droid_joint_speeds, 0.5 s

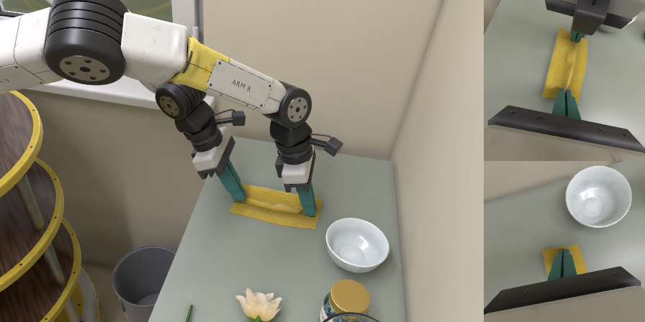R joints 44 58 27 69 -53 44 48, 704 -547 824, 21 -23 -95, -73 -68 0, 2. L joints -46 68 4 68 -25 24 19, 596 -432 824, 32 -34 -89, -73 -68 0, 2. Camera 206 -997 1499, 44 63 -65, 84 -54 4

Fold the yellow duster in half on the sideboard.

[0.00, -0.01, 0.00, 0.01, 0.00, 0.00, 0.00, 0.71, 0.00, 0.00, 0.00, 0.00, 0.00, 0.00, 0.00, 0.71]
